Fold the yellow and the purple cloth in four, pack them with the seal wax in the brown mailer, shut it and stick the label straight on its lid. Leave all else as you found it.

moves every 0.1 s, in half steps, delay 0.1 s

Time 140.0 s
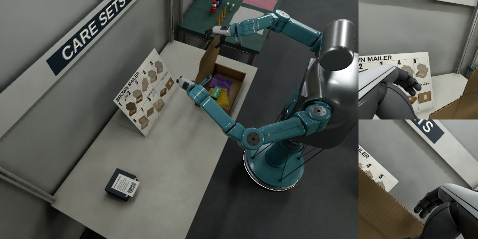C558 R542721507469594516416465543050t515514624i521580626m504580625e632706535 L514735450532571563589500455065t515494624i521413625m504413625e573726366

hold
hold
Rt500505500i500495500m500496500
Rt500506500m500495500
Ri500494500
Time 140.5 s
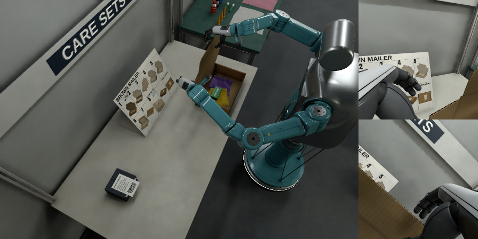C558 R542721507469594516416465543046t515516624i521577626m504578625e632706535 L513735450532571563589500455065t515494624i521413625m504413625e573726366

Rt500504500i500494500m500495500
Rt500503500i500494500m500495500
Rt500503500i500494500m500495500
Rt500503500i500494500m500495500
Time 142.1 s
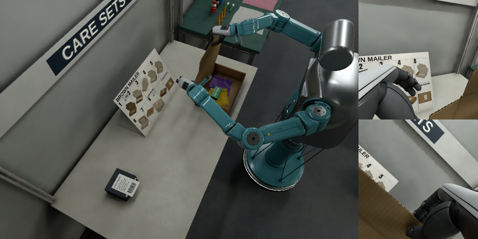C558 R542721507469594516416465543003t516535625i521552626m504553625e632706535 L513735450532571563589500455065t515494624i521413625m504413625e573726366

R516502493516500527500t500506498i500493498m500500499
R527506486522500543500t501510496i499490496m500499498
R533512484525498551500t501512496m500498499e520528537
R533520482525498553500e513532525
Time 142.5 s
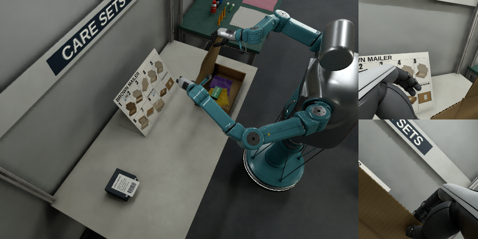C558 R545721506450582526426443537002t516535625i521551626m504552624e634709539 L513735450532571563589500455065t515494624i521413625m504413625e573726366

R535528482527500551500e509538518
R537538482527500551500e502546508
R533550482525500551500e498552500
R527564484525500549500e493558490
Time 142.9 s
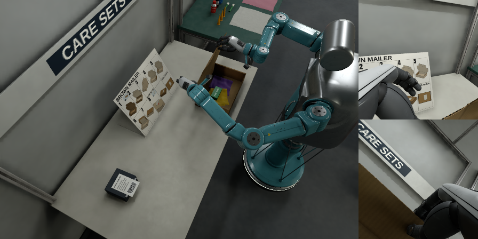C558 R553723502423551539454414523002t515537624i521556627m504554625e636716543 L514735450532571563589500455065t515494624i521413625m504413625e573726366

R521574487527500549500
R514580493527500551500m500496498e495586478
R504588498525500549500t501505498m500495498e500604472
R496582500520500539500e506598470
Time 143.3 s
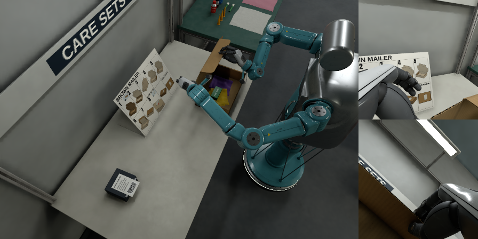C558 R556735500411512544489401506000t515540623i521554626m504554625e635730540 L514735450532571563589500455065t515494624i521413625m504413625e573726366

R496552500513500521500
Rt501508497i499490496m500497498
hold
hold
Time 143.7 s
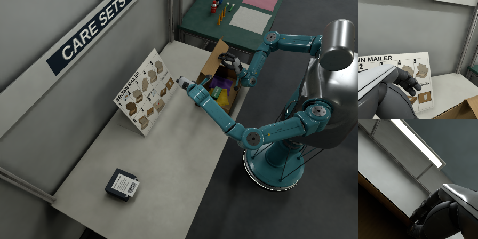C558 R556742500411496545504400499001t515538624i521553626m504554625e636742536 L514735450531571563589500455065t515494624i521413625m504413625e573726366

R498492500491500480500t501507497i499492497m500497499e511504515 L502506502t500497500i500503500m500502500
R504474498484502465500t500503499i500497499m500499500e516496527 L504510504502500500500t500494500i500506500m500508500
R518458495480502457500t500499500i500501500m500501500e514478529 Lm500510500
R532450494477500453500e510466528 L500502500t500495500i500505500m500505500
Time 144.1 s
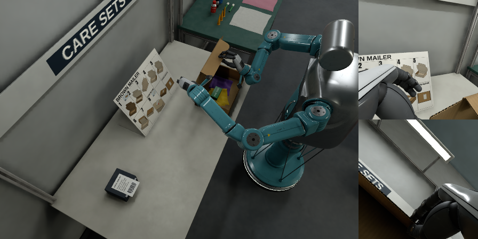C558 R557739500412513545489401506001t515538623i521554626m504554625e638742539 L514736451532571563590500455058t515490624i521417625m504417625e573727366

R546448503473498453500t500498500i500502500m500502500e514462533 Lt500495500i500505500m500504500
R557456517469494454500t500497500i500502500m500502500e522466541
R559470545463490456500t500494501i500506500m500505500e550476561 Lt499500500i500501500m500501500
R556486571456486460500t500489501i500514499m500511500e581484580 Lt500494500i500505500m500503500
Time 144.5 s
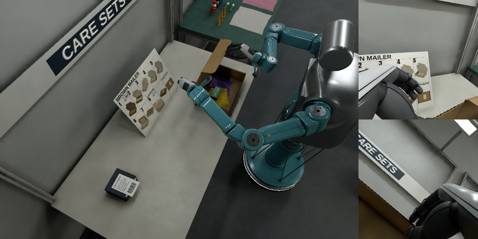C558 R568731501421551535456414525006t515535623i521557626m504557625e641735546 L514736451532571563589500455047t515485624i521422625m504423625e574727365

R551496587452484463500t500484501i500515499m500514500e607486588 Lt500499500i500501500m500501500
R549502593450482465500t500484500i500516499m500515500e627484585 Lt500495500i500503500m500502500
R542508598448482465500t500490500m500511501e638480572 Lt500501500i500499500m500499500
R530510602446482467500t500496500i500505500e635478552
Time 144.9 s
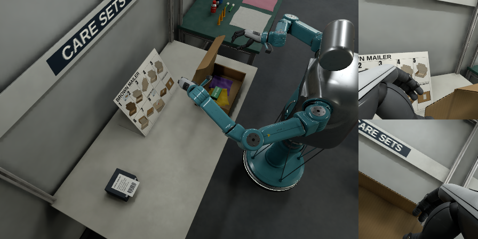C558 R579731519436577504432441544039t515519624i521574625m504573625e662731563 L514736451532571563590500455042t515482624i521425625m504425625e574727366

R502512606444480469500
R476512608442480473500
R454514607443482475500
R442516601447484479500
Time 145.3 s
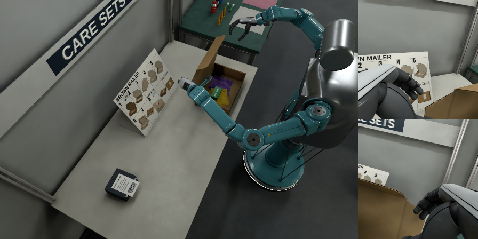C558 R579733539456582463416478550045t515517624i521577625m504577626e684728571 L514736451531571563590500455044t515483624i521424625m504423625e574727365

R434522578457486484500
R435526556469490490500
R458520528484496495500
hold
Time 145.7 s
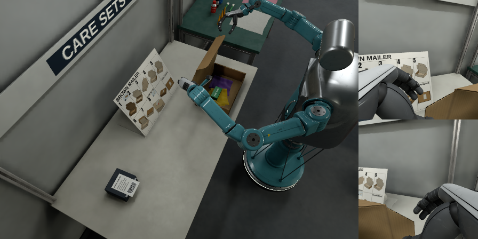C558 R567737554469571437410501544045t515517624i521577625m504577626e673730568 L514736451531571563590500455044t515483624i521424625m504423625e574727365

hold
R500502498
R496506498 L500504504
R485518491 L499522520
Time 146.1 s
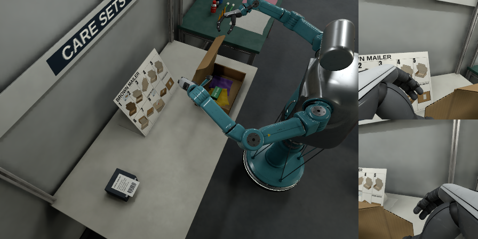C558 R566737554469571437411501545045t515517624i521577625m504577626e671730567 L514736451532571563590500455044t515483624i521424625m504423625e574727365

R475532483 L502538538
R471542476 L506548544498498498500
R474542471 L510544539
R485526481 L507528524500500500500
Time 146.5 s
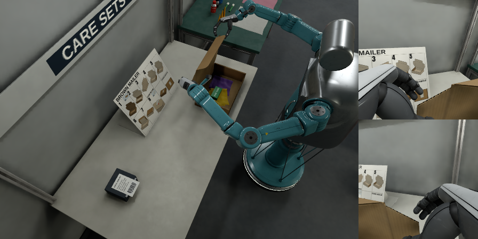C558 R561744550469571437411501545045t515517624i521577625m504577626e667732565 L515744458532571563590499456044t515483624i521424625m504423625e573730369

R496510492502500500500 L503510510
hold
hold
hold
hold
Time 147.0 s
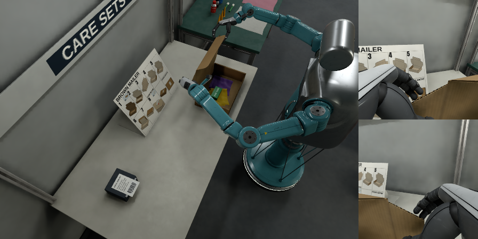C558 R560747548469572437411501545045t515517624i521577625m504577626e666734565 L516747460532571563590499456044t515483624i521424625m504423625e573732370

hold
L502498498
hold
L500500500
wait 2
Rt500507500i500495500m500494500 Lt500495500i500505500m500505500
hold
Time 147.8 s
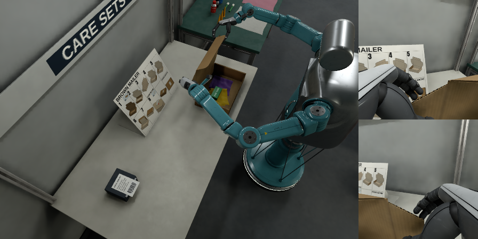C558 R560747549469572437411501545045t515517625i521577625m504577626e666734565 L516746460532571563590499456044t515483624i521424625m504424625e573732370

Rt500506500i500495500m500494500 Lt500495500i500505500m500505500
Rt500505500i500495500m500494500 Lt500496500i500505500m500505500
Rt500504500i500495500m500494500 Lt500496500i500505500m500505500
Rt500504500i500495500m500494500 Lt500496500i500505500m500505500
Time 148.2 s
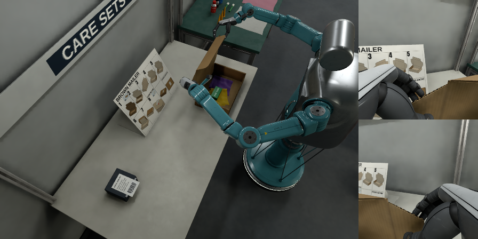C558 R560747549469572437411501545029t515525625i521570625m504569626e666734565 L516746460532571563590499456032t515478624i521431625m504430625e573732370

Rt500505500i500495500m500494500 Lt500496500i500505500m500505500
Rt500505500i500495500m500494500 Lt500496500i500505500m500505500
Rt500505500i500495500m500494500 Lt500496500i500505500m500505500
Rt500505500i500494500m500494499 Lt500496500i500505500m500505500
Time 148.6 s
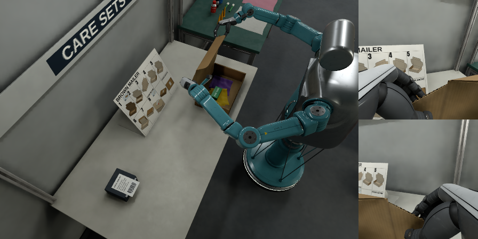C558 R560747549469572437411501545017t515530625i521564626m504561626e666734565 L516746460532571563590499456021t515473624i521437625m504437625e573732370

Rt500505500i500494500m500493499 Lt500495500i500505500m500505500
Rt500505500i500494500m500494500 Lt500495500i500505500m500505500
Rt500505500i500494500m500495500 Lt500495500i500505500m500505500
Rt500505500i500494500m500496500 Lt500495500i500506500m500505500
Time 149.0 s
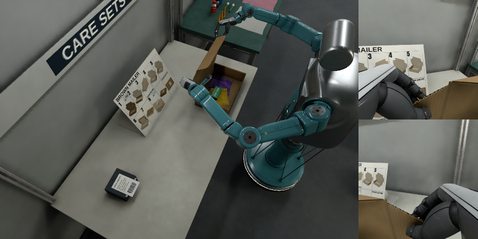C558 R560747549469572437411501545004t516536625i521557626m504554626e666734565 L516746460532571563590499456009t516468624i521443626m504443625e573732370

Rt500505500i500494500m500499500 Lt499495500i500506500m500505500
Rt500505498i500496498m501497498 Lt500498499i500502499m500501499
Rt501514495i499492496m501494497 Lt500492497i499505497m500501498
Rt502522490i498487493m501491495 Lt502484494i499509495m500503497
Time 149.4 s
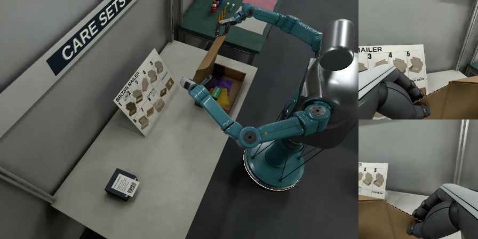C558 R560746549469572437411501545000t516538625i521553626m504552626e666734565 L516746460532571563590499456001t515464624i521448625m504447625e573732370

Rt502523490i498486494 Lt502479491i499513494m500506497
Rt502523490i499486494m501491496 Lt502481492
Lt502481492i498513494m501506498
hold
hold
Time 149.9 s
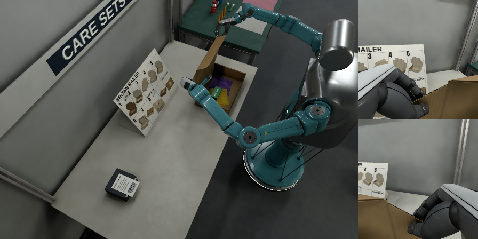C558 R560747548469572438411501545000t515540624i520552625m505552626e666734565 L516747460532571563590499456000t516461623i522448625m504448624e573732370

Li500514494m500506497
R502498500500510500500 L502500496500490500500
R508498496498526500500 L508500494500474500500
R514496493498538500500m499490495 L514498491500462500500
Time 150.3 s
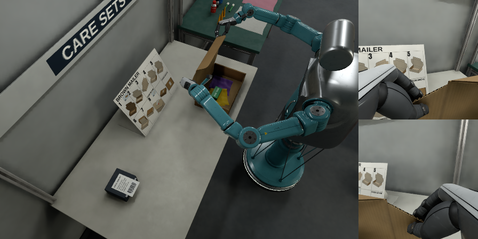C558 R560747548468572438412501547000t516540624i521552625m506552626e667734565 L516746460530571564591499458000t515461623i520449625m504448624e573732369

R516496491500542500500 L514498493500458500500
R513496489500544500500 L514498495500458500500
R513498487498544500500e506496504 L518498495500456500500
R515498485498542500500 L522496495500456500500i499512495m501509496e502496492
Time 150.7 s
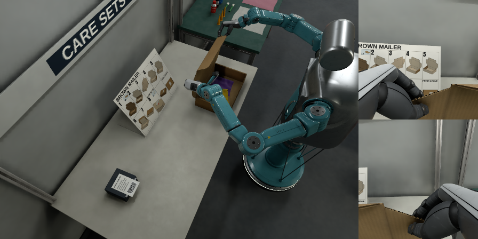C558 R562746547451572450429501570000t514540624i521551625m503553626e672734567 L518746459510571569599499486000t515461623i520449624m504447625e575731362

R517494481498542500500 L526498499502458500500e498498502
R515496475498544500500t506522491i499488495m502487493 L528498502502458500500
R514496469500544500500 L535498508500458500500t504483493m501511494
R514498459500542500500m502485492 L541496516500458500500
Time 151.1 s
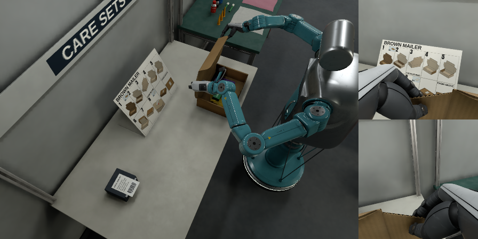C558 R565745545438571468455501589000t513540624i520551625m503555627e670734566 L522746458487571569598500518000t513460623i519449625m504445626e575731361

R511498447498540500500 L549498523502458498500t505484494i501513494m500512493
R512502435498536502500t506519491i500486493 L558502529504462500500
R518508427502532506500 L566510530504468506500
R530518424505522512500e454516467 L575518524507478512500t506484494i498511495m501513493e495518548
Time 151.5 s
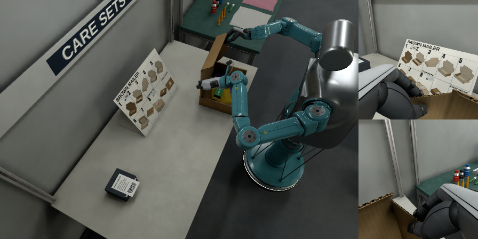C558 R568745537430571488484500599000t517540624i521554626m506551625e660736561 L530745460466570563588500547000t513460623i522449625m504445626e573733371

R540528424507508518500 L583528513509492516500e501524524
R535528444507498516500t499522491m498490494 L566530504507500514500t502483493m500506497
R516518465502494508500 L536522506
Rt498521491m500491495 L515514511500504498500
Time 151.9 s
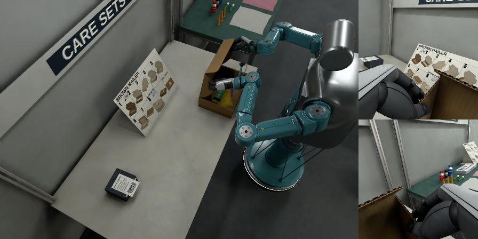C558 R576748526422562502497493600000t520540624i523556626m505551625e655740556 L543748460451561562582507557000t518461624i522445626m506449624e573737376

Rt497520491m502494497
hold
R493506484 L507512512
R507522476500488504500 L520528507500512500500t499483493i498517493
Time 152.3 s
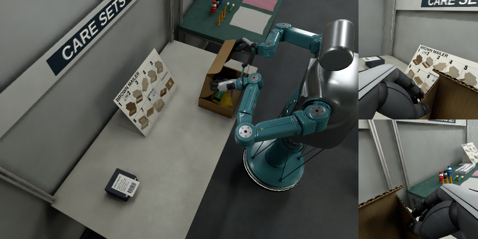C558 R576749525421561503498493600000t521541624i524557626m504551625e654741556 L544748460449560562581508559000t518461623i522444626m504449623e573738377

R524544463505482512500t495520491m501492496 L540552500502516508500
R536562456509478516500t497521491i496480492 L554572495505518514500t500480492i498518492m500504498
R536572456511480517500e544562500 L554580495505516516500
R534576462511484519500e551576489 L550582493507514518500e534568472
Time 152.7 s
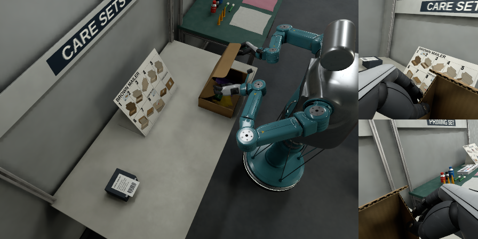C558 R582754521416554502494488599000t520541624i524560627m504552626e659746557 L551754458447553566583513555000t518460623i519442627m504448624e575743372

R536576466511486519500e561582483 L548582491509512520500e548582469
R534578470511488519500e569578480 L544584492509510520500e558582465
R529580476509488518500e573568478 L535588490509510518500e562574462
R523582481511488517500e573560478 L528590490507512518500e562562460
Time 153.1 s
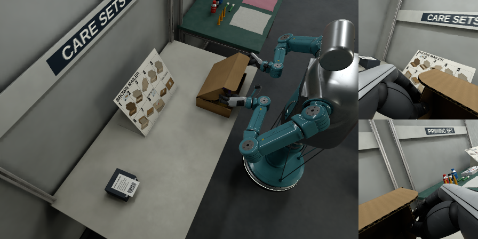C558 R591768517408538503493477597001t519540624i522561627m505553626e671762554 L560768454442539571581524553001t518459623i516441626m503446625e584758366

R521582485511488515500e569550476 L522588491507512518500
R513560487509490510500t501522490e549532483 L516566493505510510500
R503530490 L510536499
hold
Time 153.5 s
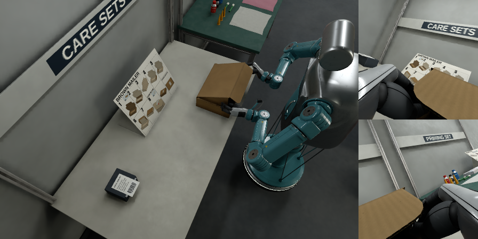C558 R596782515403526502494469595001t518540624i522559627m505552626e684773549 L564781451440525576579532552000t518459623i516441626m503446625e594768360

L502512506496504496500
hold
Rt501521491i498481493m500492496 Lt499485493
R496506494t501510497i499491498m500497499 L500512506t500493498i502509498m501503499
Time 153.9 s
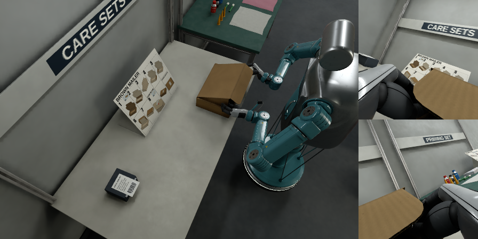C558 R596782515403525502494468595001t518539624i522559627m505552626e684774548 L565782451440525576579532552000t518459623i516441626m503446625e594768360

Rt500499500i501500500m500501500 L500514504t500501500i500499500m500499500
R496506498i501501500 L500514504t500501500
R496506500t499498500i501501500m500502500 L498512504t500501500i499499500m499498500
R500506500t499498500i500501499m500503500 L498510504t500502500i499500499m500498500
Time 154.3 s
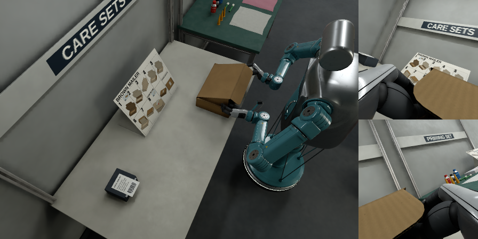C558 R596783514403526501492469595004t519538624i521562628m504552626e685773549 L565783451441526576580532551003t519460623i516438627m503444625e595768360

R508506498t499496500i500502499m500505500e514506497 L498508502t500504500i499498499m500496500
R520504491t499490500i500507499m500512500e526512491 L504508498498500500500t498512501i501491499m500490500
R535502486502500498500t498490500i499506497m500514500e531512490 L514506491i503492498m501487500
R542500500t498493500m500512499 L523504483t497508501i505495498m501488500e517506485
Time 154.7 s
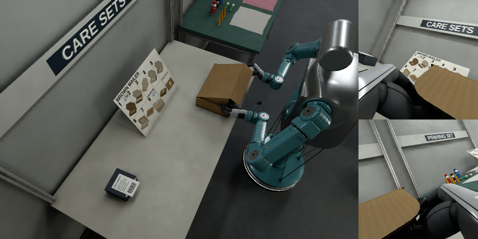C558 R598783514404527500491469595014t517533624i522567627m504559626e688774548 L565784451441527577580532550013t518465623i516434626m503440625e595768360

R543498524i500500499m500504500 L529502474i505500498e526510472
R539496546502498498500i500498501 L518498461i503502500m501500500e524498461
R533494558506494494500m500498500 L499496450t499501500i501503501m500503500e511476449
R521484553517486485500i500498500 L481494443494504500500m500504500
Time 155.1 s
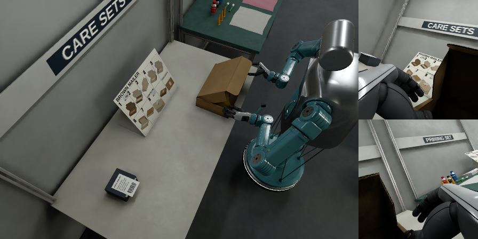C558 R607783518404528499490468594027t516527624i521569625m504569626e696771552 L570784445441527576580532550028t515473624i521430624m504429625e599769354

R506474540528474472500 L473494443488508501500
R490468531538466464500 L468488460474518501500i500501500
R478466529542462462500 L467480480460528502500
R470466534542462460500 L468476494450534503500
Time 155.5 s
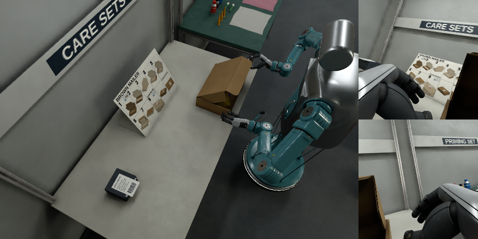C558 R609779526411546491468455583026t516526624i521567625m504568625e705753564 L565783435447535577583537541025t515473624i521432625m504433625e599756341

R468466538542462460500 L468474498446538503500
R474464534542460460500 L468474498444540503500
R485466525542460460500 L468476498444538503500
R497464514542462460500 L470476500446538501500
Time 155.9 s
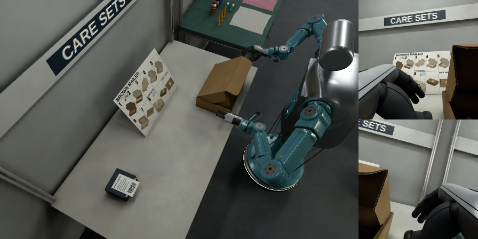C558 R604773533433573487433448553026t516526624i521567625m504568625e710735570 L559779434466563570588547501025t515473624i521432625m504433625e598738332

R504464504542462460500 L470476502446538501500
R501462490536466462500 L470476502446538503500
R495458478528476464500 L472478502446538503500
R480448457518492465500e402478512 L472480506448538503500
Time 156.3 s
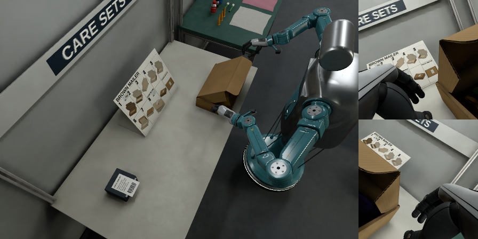C558 R605766535459591497410460519026t516526624i521567625m504568625e709726571 L553775433480586547582541460025t515473624i521432625m504433625e597728330

R462434436506510468500 L471480512448540501500e454468541
R451432419500522472500 L462482530456542498500e441468559
R451442411499524476500 L449482555466544498500
R455464404499522484500e343458443 L436484580476546495500
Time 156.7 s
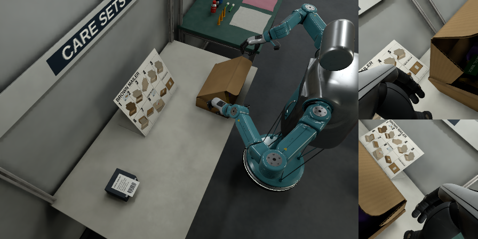C558 R599753523481598503404480519026t516526624i521567625m504568625e681721571 L546771435489598518565521427025t515473624i521432625m504433625e588722338

R456490400497518490500e366464433 L425484596484546493500
R458508398498516494500e379482423 L432488604490542493500
R456514398498514494500e391492416 L448498605492534494500
R456514396498514496500e403494407 L474510602494526498500
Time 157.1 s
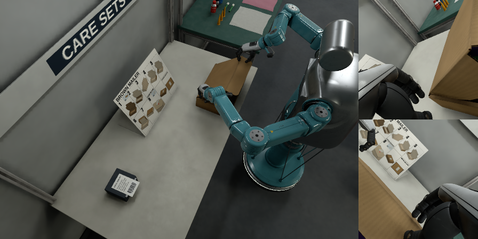C558 R590750502491599504406490533026t516526624i521567625m504568625e651714558 L532768454498600507538507408025t515473624i521432625m504433625e574719364

R458514396500514496500e412496401 L496524600498520500500
R472512421500510498500 L508530602500514500500
R488506463 L510534602500512500500
R498502492 L510534604498514502500
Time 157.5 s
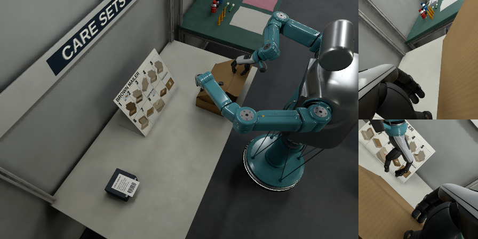C558 R582752482495600505410493542026t516526624i521568625m504568625e634713538 L530772475501600504522504403025t515473624i521432625m504433625e570722389

L510534604498514502500
Rm500499500 L508528576500508502500
L504516534
L498504504500500502500
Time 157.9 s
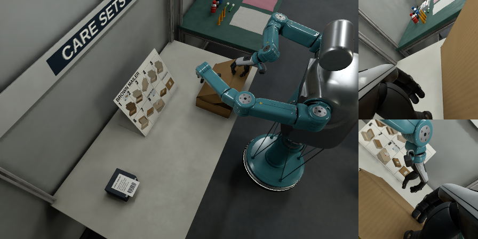C558 R581752481494600504410493543026t516526624i521568625m504568625e633713537 L532778496501600503513503401025t515473624i521432625m504433625e574727413

Rm500498500 L498500498
hold
Rt500499500m500499500 Lt500501500
Rt500494500i500506500m499506500 L500516494t500496500i500504500m500504500
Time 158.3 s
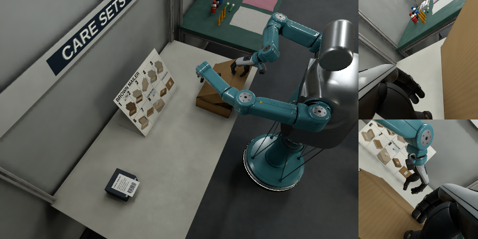C558 R581752481494600504410493542026t516526624i521568625m504568626e633713538 L532779496501600503513503401025t515473624i521432625m504433625e575727414

Rt500488500i500512500m499512499 L501540486502498502500
R500512502t500484500i500516500m500518499 L503550482504496502500i500505500m500504500
R502528506500502502500t500482500i500517500m500518500 L503546482t500497500i500505500m500504500e496518470
R502540506502504506500t500481500i500518500m501517500 L507532486502498502500t500497500i500505500m500504500
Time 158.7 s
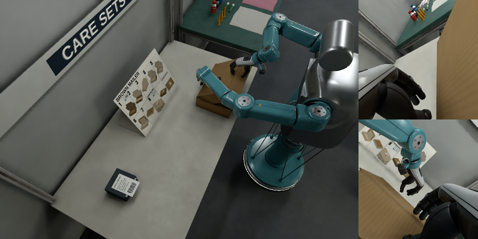C558 R581753481494600504410493542047t515516625i521578625m503579625e633714538 L532785494500600505515505401018t515470624i521436625m504437625e574731410

R502542504503504510500t500482499i500514500m500514500 L511518489t500497500i500505500m500504500
R498544502505502512500t500485499i500509500 L510508491t501497500i500505500m500505500
R492544502507500514500t500490499i500504500 L504502498t501497500i500505500m500505500
R488542503507500512500 Lt501497501i500505500m500505500
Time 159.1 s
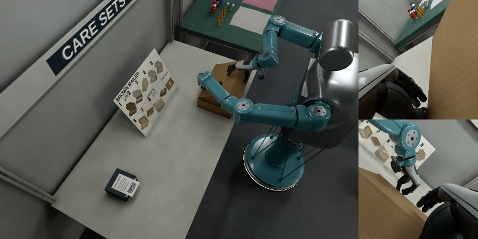C558 R581762482488599506411487544089t515493624i521598625m504598625e633719538 L534790492498600506515506401008t514466624i521442625m504441625e573732405

R488538505505500510500 Lt501497501i500505500m500505500
R486534507t501503501 Lt501496500i500504500m500505500
R486534509502500506500t501506502e502514502 L500500500t501495500
R484534509t501508502e500510500 Lt501495500
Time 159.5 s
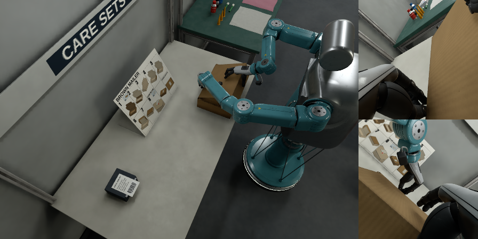C558 R579770483482598510412480543096t514485622i521599626m504599625e633723538 L534790492499600505515506401000t514462625i521448626m504448625e573732405

R482530509t501510502 Lt502492498i499507498m500502499
R486522507500500504500t502511502 Lt503481492i498514494m500507497
R490510505t502512503 Lt505474487i498518491m501509495
R496504502t502511503 Lt505475488i498518491m501509495
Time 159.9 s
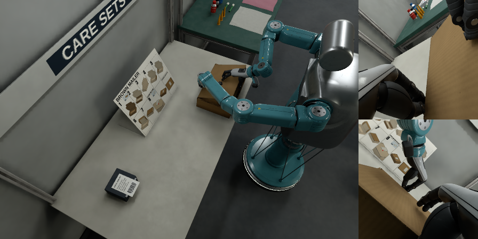C558 R576776485480597510413478543095t514489623i521599626m504599625e633726538 L534790492499600506515506401000t513457624i521450625m504450625e573732405

Rt502511503 Lt507472485i499520489m501510494
Rt502511502 Li498519490
Rt502511502 Li497520490m500511494
hold
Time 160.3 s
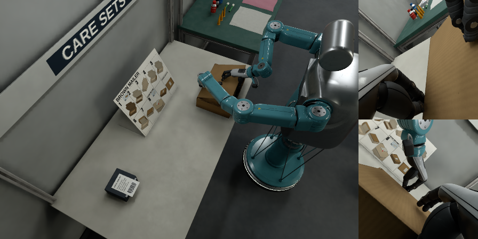C558 R576776485480597510413477543091t514492624i521599626m504599625e633726538 L534790492499600506515506401000t513455623i521452625m506449625e573732405

Rt502509502
Rt503509502 Li497519490
Li497520489
hold
